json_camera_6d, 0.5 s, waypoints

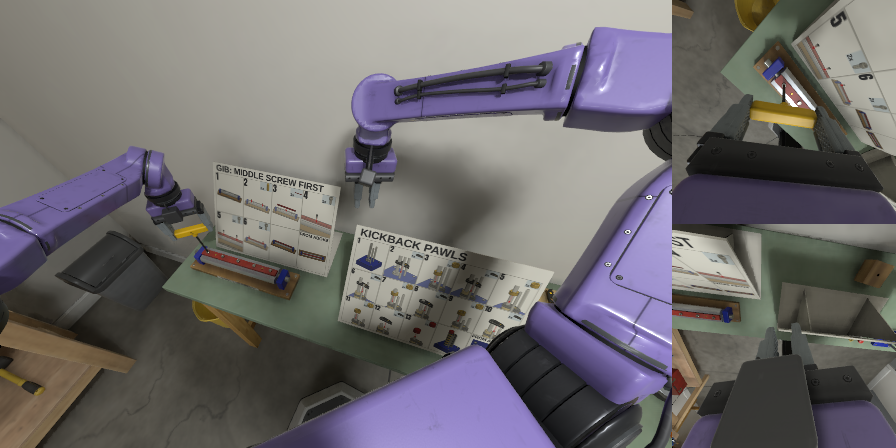R 65 -54 529, 0 65 76, 100 -1 1, 22. L -404 17 647, -1 65 76, 93 -27 24, 83. Base. Camera 692, 0 -65 -76
{"right": {"position": [0.065, -0.054, 0.529], "rotation": [-0.014, -0.760, 0.649, 1.000, -0.008, 0.012], "gripper": 0.022}, "left": {"position": [-0.404, 0.017, 0.647], "rotation": [-0.363, -0.709, 0.605, 0.932, -0.271, 0.241], "gripper": 0.083}, "base": [0.000, 0.000, 0.000]}

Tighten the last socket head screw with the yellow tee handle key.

{"right": {"position": [0.065, -0.054, 0.529], "rotation": [-0.014, -0.760, 0.649, 1.000, -0.008, 0.012], "gripper": 0.022}, "left": {"position": [-0.404, 0.017, 0.647], "rotation": [0.000, -0.760, 0.650, 1.000, 0.010, 0.012], "gripper": 0.073}, "base": [0.000, 0.000, 0.000]}
